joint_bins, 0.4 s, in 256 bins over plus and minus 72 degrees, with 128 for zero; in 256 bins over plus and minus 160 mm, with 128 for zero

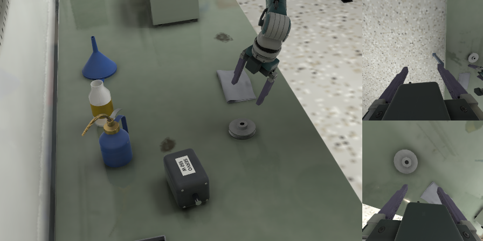R joints -24 3 19 102 -7 -89 38, 91 -341 84, -24 -22 -94, -78 -54 32, 80. L joints 67 8 -85 108 69 -98 97, 241 -13 294, 0 0 -100, 0 -100 0, 80. Torso joints 792. Camera 1156 -660 897, -77 9 -63, 18 98 -7

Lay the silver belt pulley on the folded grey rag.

142 133 145 114 147 134 129 255 128 128 128 128 128 128 128 255 128
